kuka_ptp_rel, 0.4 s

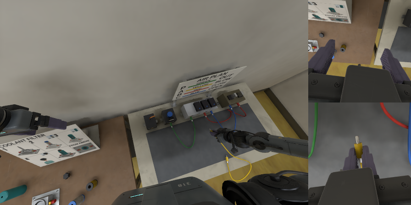R joints 7 99 -78 124 -3 -19 74, 197 -441 88, 26 10 -96, 34 -94 0, 13. L joints -2 129 20 133 -71 39 147, 331 348 490, 0 0 -100, 0 -100 0, 94. Torso joints 602. Base. Head -11 69. Camera 215 -11 857, 36 -7 -93, -19 -98 0

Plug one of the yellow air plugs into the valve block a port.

R: PTP_REL {A1 6.26, A2 -11.73, A3 8.14, A4 -2.17, A5 -16.81, A6 -11.17, A7 18.60}
R: GRIP(0.5)
L: PTP_REL {A1 -0.01, A2 -0.02, A3 0.01, A4 0.05, A5 0.02, A6 -0.01, A7 0.06}
